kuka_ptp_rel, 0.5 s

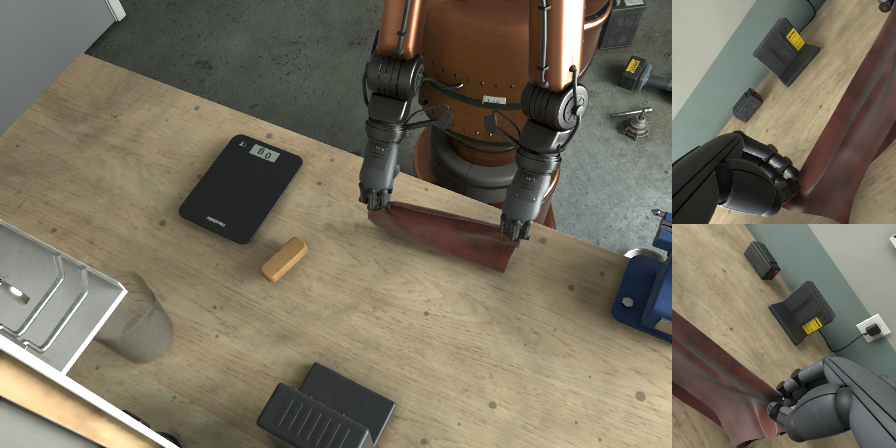R joints -41 58 -32 106 16 -6 0, 534 -7 118, -3 0 -100, 99 11 -3, 0, tips 14 38 101, 17 50 105, 4 48 104, -10 45 102. L joints -32 51 -46 122 -24 -21 35, 490 195 108, -3 0 -100, -99 -11 3, 0, tips 14 -39 101, 18 -49 105, 3 -47 104, -10 -44 103. Torso joints 265. Camera 1027 291 999, -40 -34 -85, -48 87 -12

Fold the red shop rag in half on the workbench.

R: PTP_REL {A1 6.03, A2 8.99, A3 2.00, A4 -13.27, A5 -0.23, A6 4.64, A7 0.11}
R: GRIP(0.5)
L: PTP_REL {A1 8.56, A2 5.95, A3 6.69, A4 -12.08, A5 -2.41, A6 5.28, A7 1.76}
